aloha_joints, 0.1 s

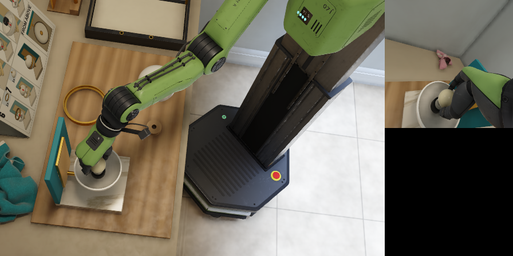R joints 33 -4 70 -67 -5, 665 -111 180, 0 0 -100, 99 11 0, 28, tips 15 16 125, 15 72 126, 7 45 69, -10 42 62. Torso joints 883. Base. Camera 864 253 1357, -37 -23 -90, -76 63 15
[0.576, -0.068, 1.229, -1.162, -0.091, 0.29, 0.015, 0.016, 0.125, 0.015, 0.072, 0.126, 0.007, 0.045, 0.069, -0.010, 0.042, 0.062, 0.883, 0.000, 0.000, 0.000]

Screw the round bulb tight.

[0.579, -0.067, 1.228, -1.164, -0.090, 0.33, 0.011, 0.013, 0.125, 0.019, 0.075, 0.126, 0.007, 0.045, 0.069, -0.010, 0.042, 0.061, 0.883, 0.000, 0.000, 0.000]
